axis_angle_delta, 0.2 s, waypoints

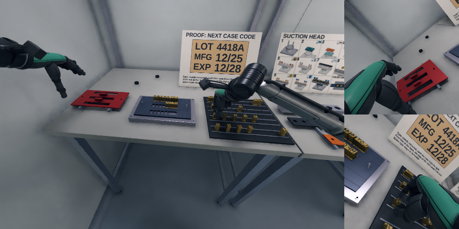R 559 -206 37, 0 0 -100, 99 -14 0, 16, tips 15 25 125, 15 68 125, 7 43 74, -10 40 66, -21 39 59. L 612 331 151, 24 -4 -97, -96 15 -24, 96, tips 15 12 123, 21 -106 124, 4 -106 125, -13 -107 122, -28 -104 102. Base. Camera 181 -5 372, 74 -4 -67, -5 -100 1

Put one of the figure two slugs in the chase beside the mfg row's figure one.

right position: -0.1 0.0 -0.7; gripper: 1.5; thumb: 0.0 0.0 0.0; index: 0.0 0.0 0.0; middle: 0.0 0.0 -0.1; ring: 0.0 0.0 0.0; little: 0.0 0.1 -0.1
left position: 0.0 0.0 0.0
base: 0.0 0.0 0.0
